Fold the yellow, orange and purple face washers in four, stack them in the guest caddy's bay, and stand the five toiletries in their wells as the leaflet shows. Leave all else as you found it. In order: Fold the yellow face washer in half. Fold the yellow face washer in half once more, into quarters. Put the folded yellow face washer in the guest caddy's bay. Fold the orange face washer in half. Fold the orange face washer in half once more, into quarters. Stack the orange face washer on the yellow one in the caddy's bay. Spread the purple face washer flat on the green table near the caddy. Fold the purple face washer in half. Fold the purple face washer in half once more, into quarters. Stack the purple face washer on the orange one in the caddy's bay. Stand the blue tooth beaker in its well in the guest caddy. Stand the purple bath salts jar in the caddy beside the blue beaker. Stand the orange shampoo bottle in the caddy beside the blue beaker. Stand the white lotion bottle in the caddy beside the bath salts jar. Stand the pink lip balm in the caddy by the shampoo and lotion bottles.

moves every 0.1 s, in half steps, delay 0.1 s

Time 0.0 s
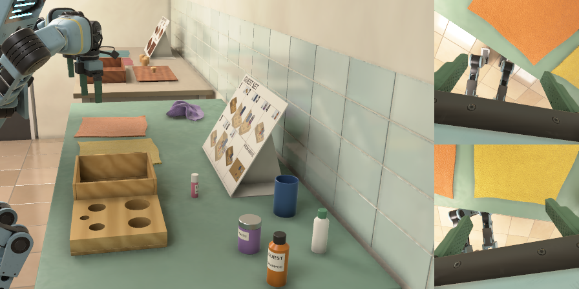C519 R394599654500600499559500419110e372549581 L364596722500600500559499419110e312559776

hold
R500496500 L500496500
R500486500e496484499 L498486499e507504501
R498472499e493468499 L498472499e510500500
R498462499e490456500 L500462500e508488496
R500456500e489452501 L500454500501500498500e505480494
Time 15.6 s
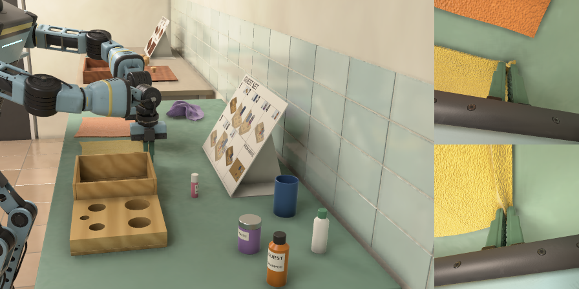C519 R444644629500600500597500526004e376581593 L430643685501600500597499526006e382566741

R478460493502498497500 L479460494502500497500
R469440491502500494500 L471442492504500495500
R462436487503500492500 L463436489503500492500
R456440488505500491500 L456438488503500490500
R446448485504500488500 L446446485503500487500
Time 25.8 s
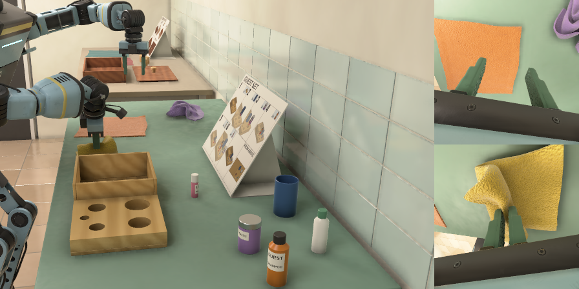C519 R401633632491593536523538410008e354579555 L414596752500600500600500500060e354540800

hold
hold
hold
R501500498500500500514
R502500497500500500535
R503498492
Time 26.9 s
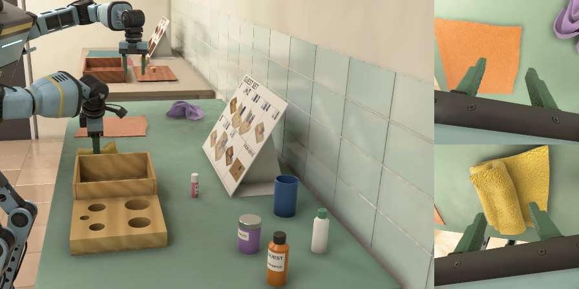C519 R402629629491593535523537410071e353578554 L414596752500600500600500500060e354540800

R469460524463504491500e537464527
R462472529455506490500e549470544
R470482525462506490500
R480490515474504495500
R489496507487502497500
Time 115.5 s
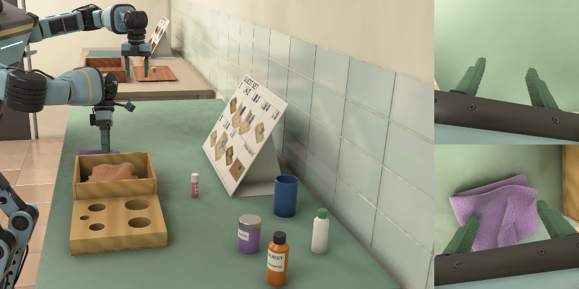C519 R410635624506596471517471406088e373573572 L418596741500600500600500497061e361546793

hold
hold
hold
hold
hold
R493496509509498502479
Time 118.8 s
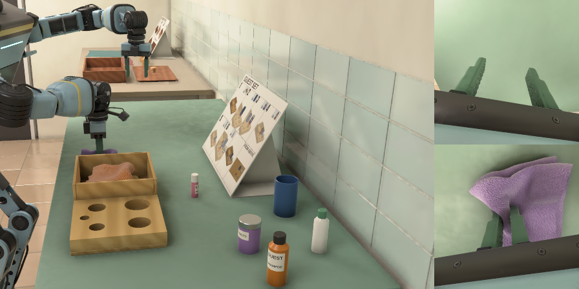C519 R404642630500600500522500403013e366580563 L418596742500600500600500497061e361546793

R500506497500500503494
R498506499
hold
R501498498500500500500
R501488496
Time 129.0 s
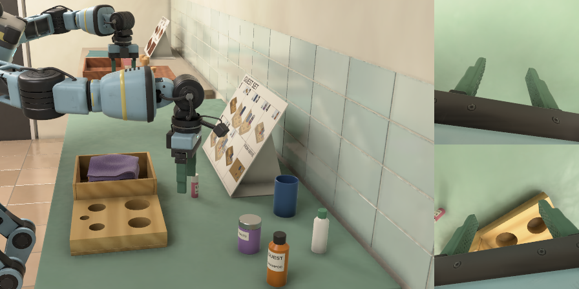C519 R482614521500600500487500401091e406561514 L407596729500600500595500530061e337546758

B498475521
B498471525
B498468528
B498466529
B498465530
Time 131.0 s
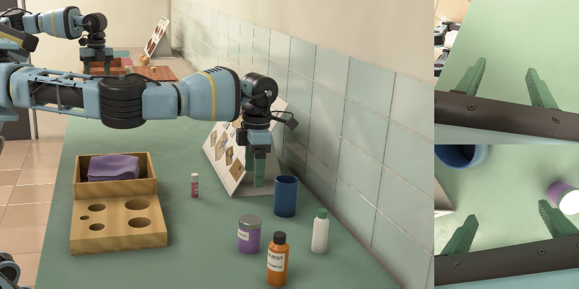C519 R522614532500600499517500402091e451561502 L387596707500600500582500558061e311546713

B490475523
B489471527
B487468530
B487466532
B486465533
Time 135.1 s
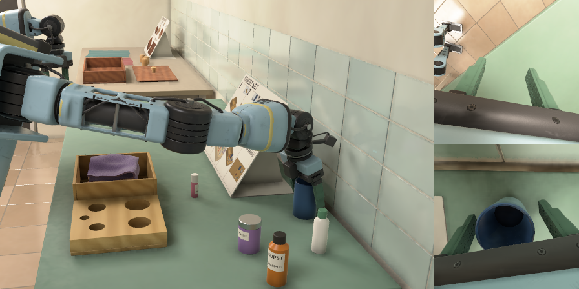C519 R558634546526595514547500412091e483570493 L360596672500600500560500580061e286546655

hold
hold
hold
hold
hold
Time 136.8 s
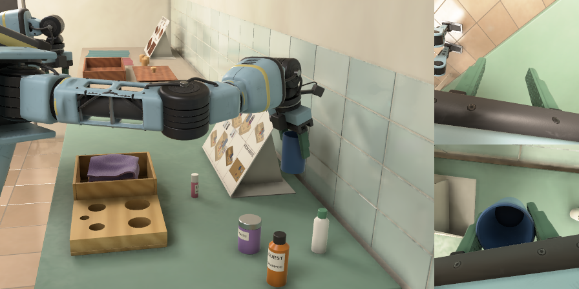C519 R547602549525595516556500417060e483559483 L360596672500600500560500580061e286545655

R417472524499478502500
R406490528502474501500e495494471
R401498529502472501500e494496472
R398500529499472502500e495498478
R397502530499470502500
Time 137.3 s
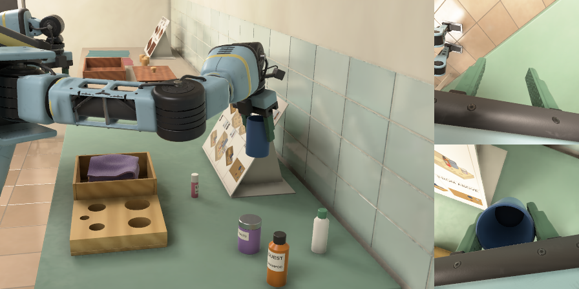C519 R523596556521595522573499432060e481557476 L360596672500600500560500580061e286545655

R397502530499470502500
R397500530502472501500
R398502529502472501500
R398502529499472502500
R397500530499472502500
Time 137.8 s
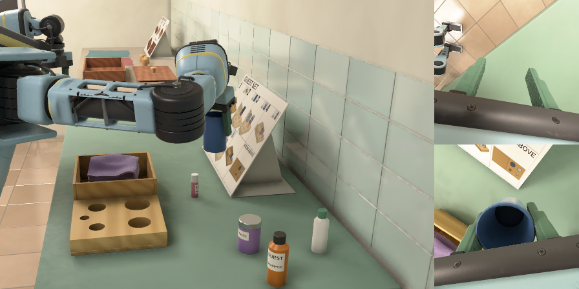C519 R495596565514595526589499454060e481557474 L360596672500600500560500580061e286546655

R397500530499472502500e507498523
R398500529500470500500e506494531
R399500527500472500500e507496536
R399502527499472502500
R402502527499472502500
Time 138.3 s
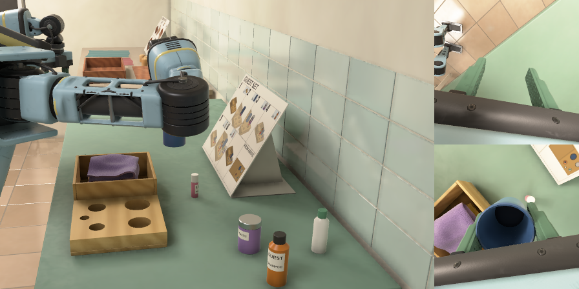C519 R467596573507596528598499479060e483557483 L360596672500600500560500580061e286545655

R409500525502474501500
R432500518500482500500
R457500512500488500500
R479500507
hold
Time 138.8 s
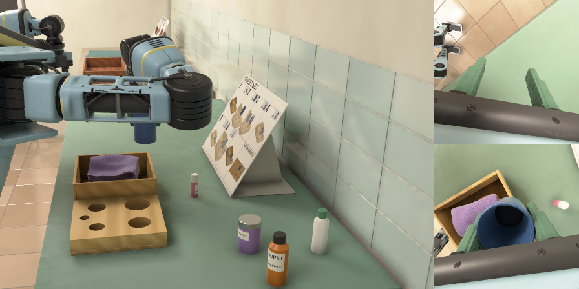C519 R449596578502596529600499497060e484557495 L360596672500600500560500580061e286546655

hold
B499500499
B494498490
B485493474
R499498494 B475488457
B467485445
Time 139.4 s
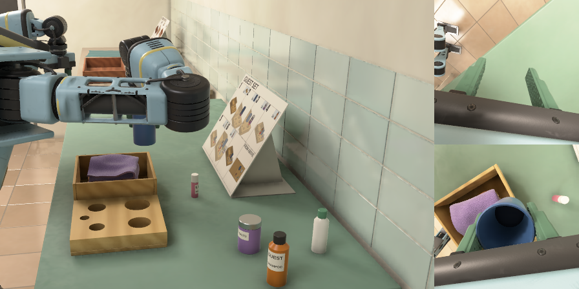C519 R450597573502596529600499494060e482558488 L365596669500600499563501578061e289546653

B463483439
B464484440
B470487449
B479490463
B489495481
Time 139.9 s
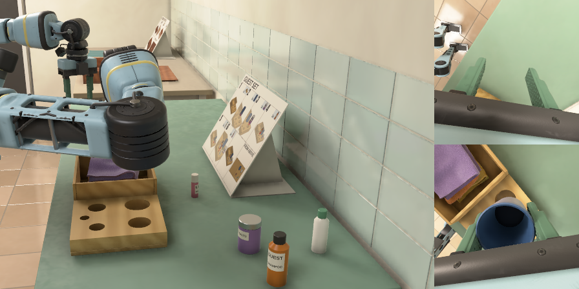C519 R452596527509595528596499473060e466558439 L389595639499600500578500563061e313545642

hold
hold
hold
hold
hold
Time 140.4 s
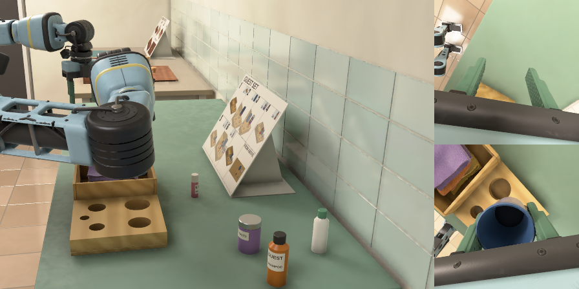C519 R451596522509596527595499470060e462558432 L393596636499600500580501560061e316546640

hold
hold
R500500503
R499502514
R496508530
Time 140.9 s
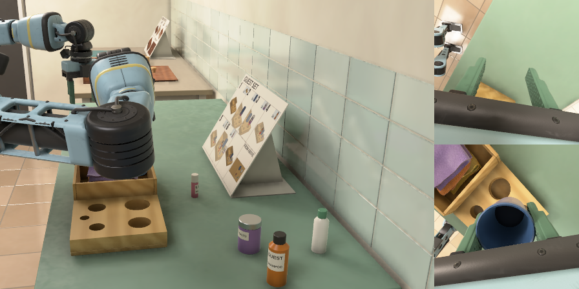C519 R452596522509596528595499470060e462558432 L393596636500600500580500560061e316546640

R495522552500498500500
R494536562
R496558547
R499574527
R500578510
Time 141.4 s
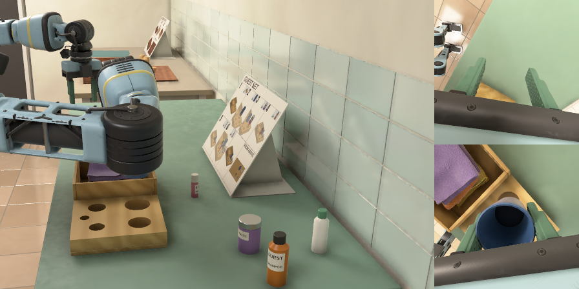C519 R451605534509596527596499471060e465562445 L393596636499600500580500560061e316545640

R499570502e497528495
R500548500e498518493
R500526500e499510494
R500512500
hold
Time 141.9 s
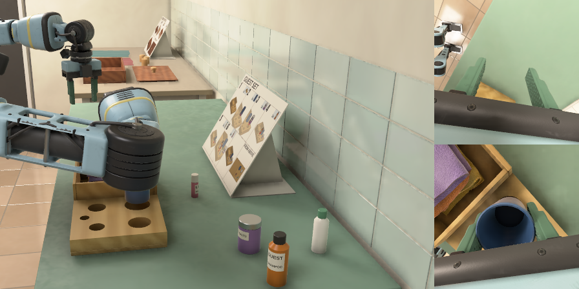C519 R450620535509596528596500471060e464569445 L393596636499600500580500560061e316546640

hold
R498500499
R498502499
R498504499
R498508499
R498510499
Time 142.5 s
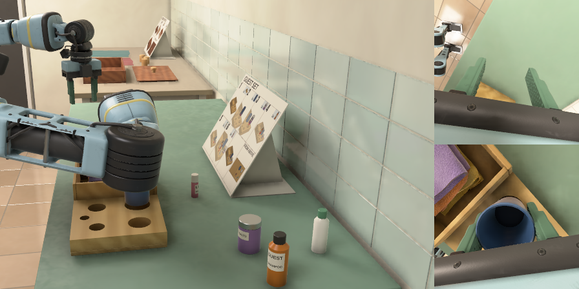C519 R450621535509596528596500470060e464569445 L393596636500600500580500560061e316546640

R500510500
R500510500
R500512500
R500512500
R500512500
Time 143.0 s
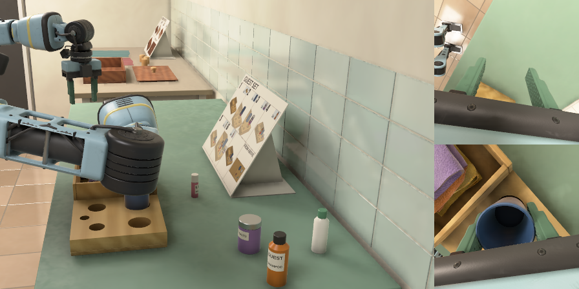C519 R450624535509596528596500470060e464571445 L393596636500600500580500560061e316546640

R500514500
R500510500
R500510500
R500512500
R500512500
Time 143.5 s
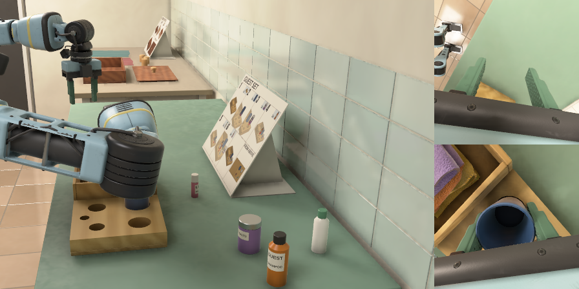C519 R450628535509596528596500470060e464573445 L393596636500600500580500560061e316546640

R500510500
R500510500
R500512500
R500512500
R500508500
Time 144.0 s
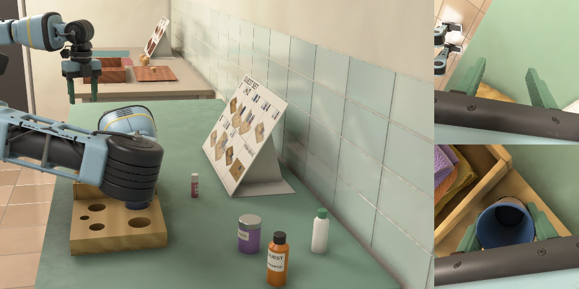C519 R450631535509596528596500470060e463574445 L393596636500600500580500560061e316546640

R500508500
R500500500
R500500500500500500500
hold
hold
hold
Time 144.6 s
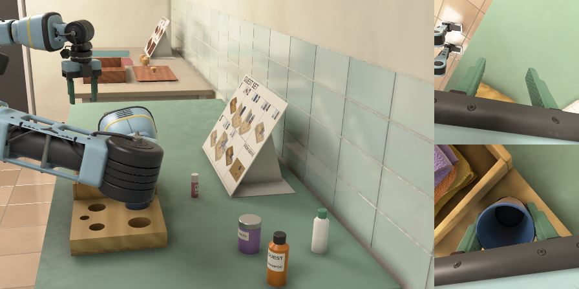C519 R450631535509596528596500471060e463574445 L393596636500600500580500560061e316546640

hold
R499500502500500500510
hold
R500500500500500500509
hold
R500500500500500500504
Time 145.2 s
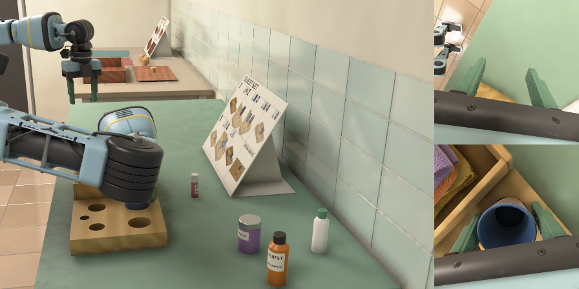C519 R450631535509596528596500471072e463574445 L393596636500600500580500560061e316546640

hold
R500498500
R500490500
R500478500
R503458500
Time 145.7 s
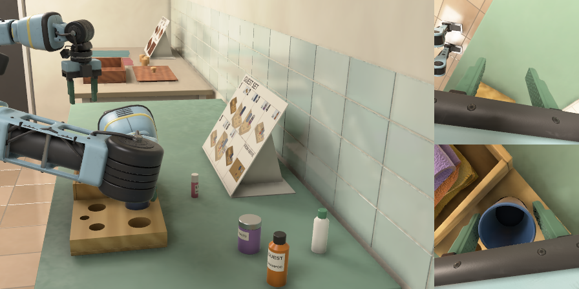C519 R450630535509596528596500471076e463574445 L393596636500600500580500560061e316546640

R504440498500502500500
R519434489498508503500
R539438480496516505500
R563452468495526506500
R581470459494536508500e497474472
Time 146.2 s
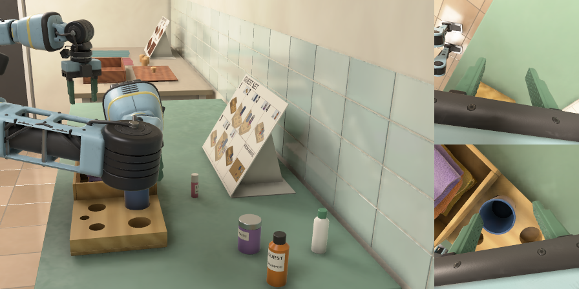C519 R456614532509596526593501462076e464567443 L393596636500600500580500560061e316546640

R591484452491540508500
R593494451491540508500
R594500452491542511500
R594500452493542509500
R594502449491542508500
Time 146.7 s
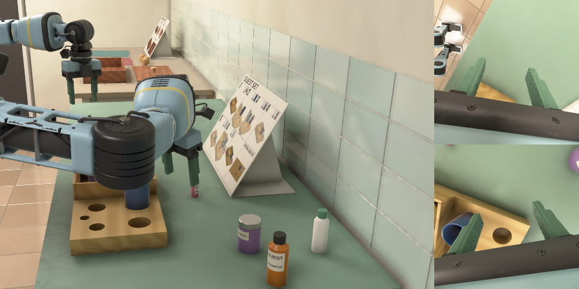C519 R481611519508599515571505430076e463564435 L393596636500600500580500560061e316545640

R594502449491542508503e502490501
R591504452491540508500
R591510452491540508503
R585522457492538507500
R575536463492532507500
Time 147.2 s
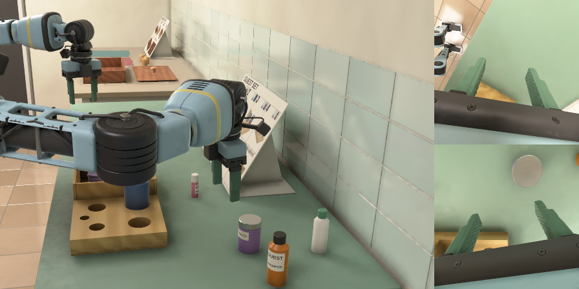C519 R506613505503600505539503408081e463562436 L393596636500600500580500560061e316546640

R556536471493524505500
R536528480496516502500
R517514491497508500500
hold
R502500501
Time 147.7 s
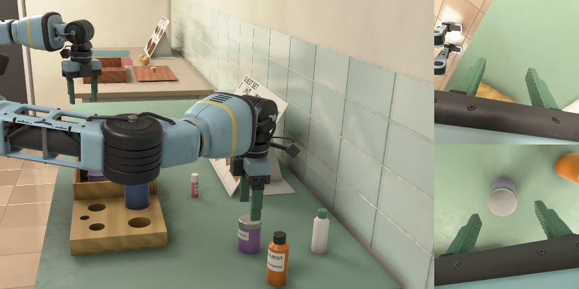C519 R517620499499600500523501403081e465565443 L393596636500600500580500560061e316546640

hold
R500502500
R502512504
R504528508500500497500
R504546511
R504558508e498516512
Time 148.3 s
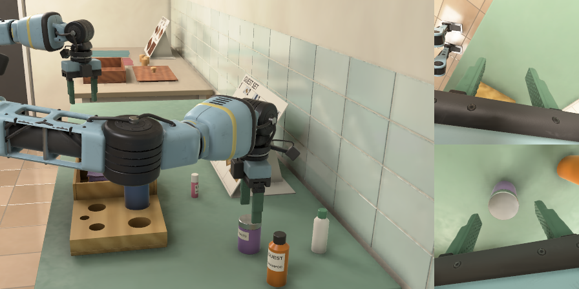C519 R518623499500600500523500403081e465566444 L393596636500600500580500560061e316546640

R503554502
R500540500
R497522500
R500506500
hold
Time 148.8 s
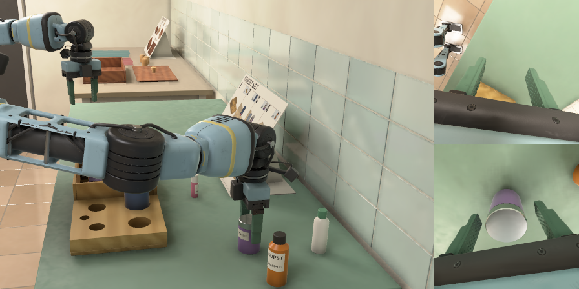C519 R518634500500600500523500403081e464570446 L393596636499600500580500560061e316546640

hold
R500500500500500500462
hold
hold
hold
hold
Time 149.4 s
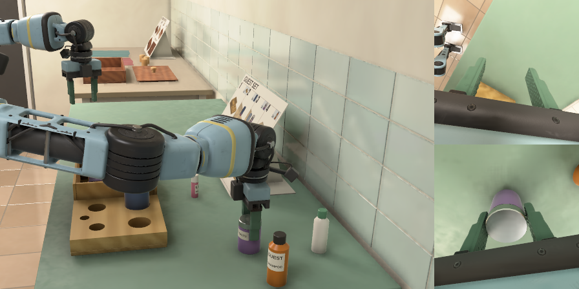C519 R518634500501600500523500403050e464570446 L393596636500600500580500560061e316545640

hold
hold
R500500500500500500490
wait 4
R500488500
R497472500
R486454502
R471442505
R443446508
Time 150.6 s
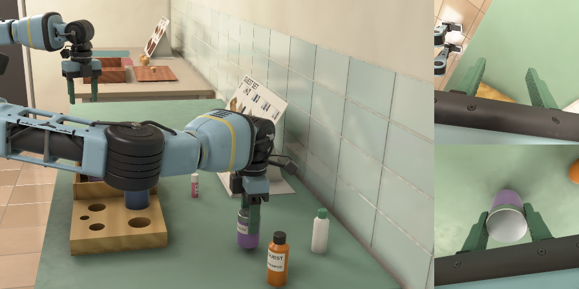C519 R517629501501600500523500403050e464568444 L393596636499600500580500560061e316545640

R419456512
R404464511
R399466515e493486467
R396468515e494486472
R396468515e496488482
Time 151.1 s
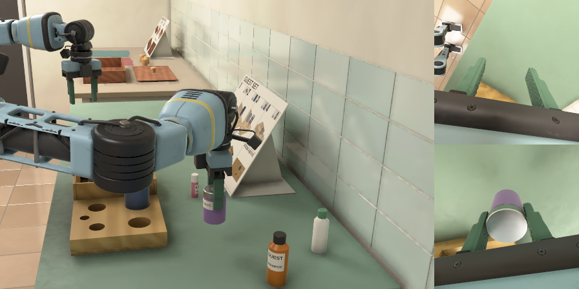C519 R495617504501600500523500403050e463564434 L393596636500600500580500560061e316545640

R398468513e497490488
R398468513
R399470515500502503500
R404480515
R423504513
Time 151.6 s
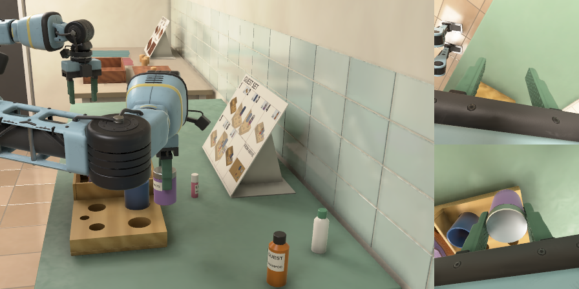C519 R468608508501600500522500402050e462562431 L393596636499600500580500560061e316545640

R447532509
R472554503
R489562501
R499548502
R502528501e500504500
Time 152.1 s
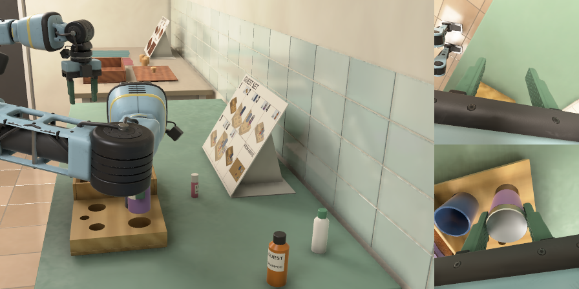C519 R455618510500600500522500402050e462566433 L393596636499600500580500560061e316545640

R500512500
hold
hold
hold
hold
R500502497
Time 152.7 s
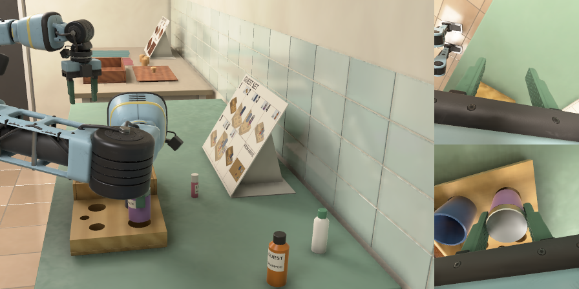C519 R455621510500600500522500402050e462567433 L393596636500600500580500560061e316546640

R500504497
R498508499
R498510499
R500510500
R500510500
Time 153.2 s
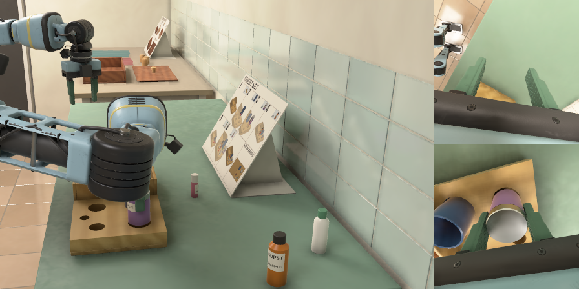C519 R455624510500600500522500402050e462568433 L393596636500600500580500560061e316546640

R500510500
R500510500
R500510500
R500512500
R500512500
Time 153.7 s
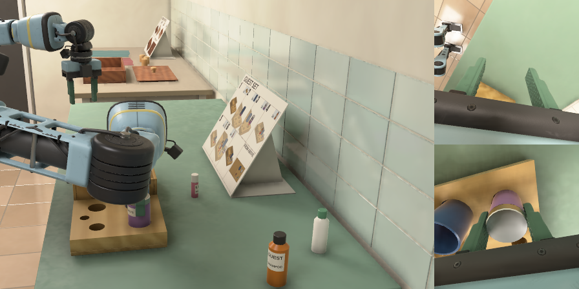C519 R455627510500600500522500402050e462569433 L393596636500600500580500560061e316546640

R500510500
R500510500
R500510500
R500510500
R500510500
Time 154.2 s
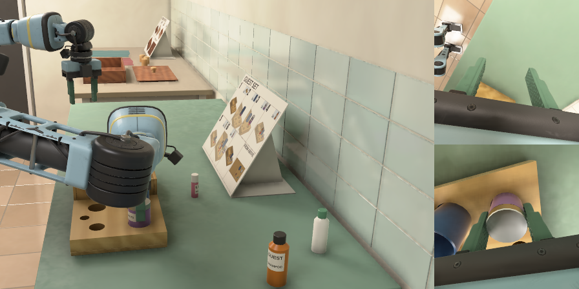C519 R455630510500600500522500402050e461570433 L393596636500600500580500560061e316546640

R500510500
R500510500
R500510500
R500510500
R500500500
